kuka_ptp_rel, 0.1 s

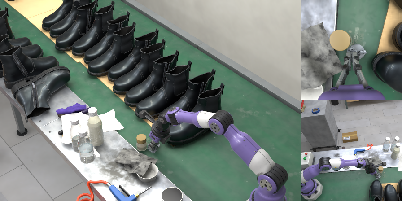R joints 35 54 67 0 39 0, 409 -287 14, 28 -20 -94, -58 -82 0, 1. Camera 211 1052 1402, 11 -75 -65, -99 -11 -4

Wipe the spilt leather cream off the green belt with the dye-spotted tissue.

PTP_REL {A1 0.30, A2 0.43, A3 -0.91, A4 0.16, A5 0.81, A6 0.06}
GRIP(0.0)
